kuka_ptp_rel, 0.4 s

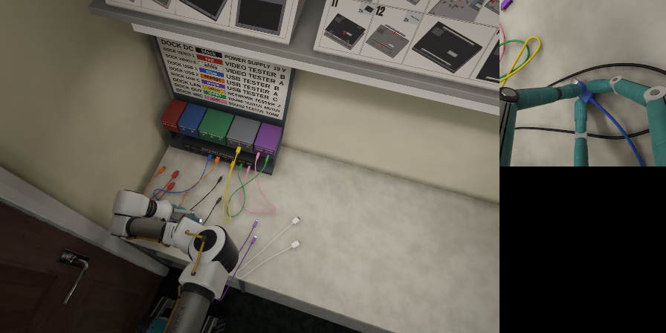R joints 79 3 -115 92 65 -99 -19, 539 -9 23, 25 -52 -82, -35 74 -57, 11, tips 0 -9 198, 13 5 199, -13 4 199. Torso joints 464. Base. Camera 300 -313 1097, 44 15 -88, 34 -94 1

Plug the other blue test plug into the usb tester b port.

PTP_REL {A1 0.90, A2 0.39, A3 0.88, A4 1.02, A5 0.69, A6 -0.93, A7 -0.12}
GRIP(0.0)
